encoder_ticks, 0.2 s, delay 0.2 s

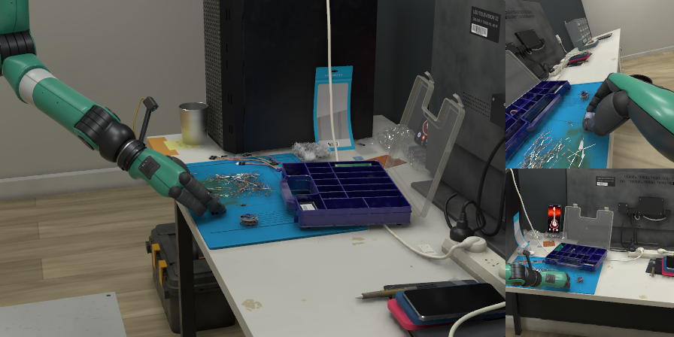R joints 64 -16 97 39 -28 18, 398 -370 22, 77 1 -64, 2 -100 0, 6, tips 22 38 153, 24 75 155, 9 54 91. Camera 76 -1831 633, 25 91 -34, 96 -27 -1
2772,1861,3152,2486,1724,2250,6,22,38,153,24,75,155,9,54,91

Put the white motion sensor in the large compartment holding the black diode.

2772,1859,3160,2478,1719,2259,0,22,48,151,25,66,152,9,54,84
